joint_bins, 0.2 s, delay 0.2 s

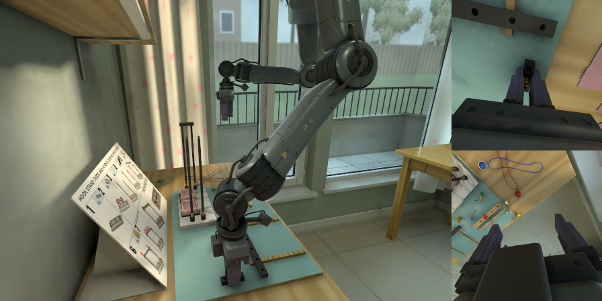R joints -14 2 -9 115 -3 -101 12, 343 -189 306, 0 0 -100, 0 -100 0, 94. L joints -17 8 27 62 -22 -48 21, 184 438 24, 0 0 -100, -47 88 0, 15. Torso joints 771. Base. Camera 87 859 472, 24 -93 -30, -97 -24 -2

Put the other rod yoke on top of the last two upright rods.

128 128 128 128 128 128 128 255 114 120 128 171 126 104 137 22 128 128 128 128
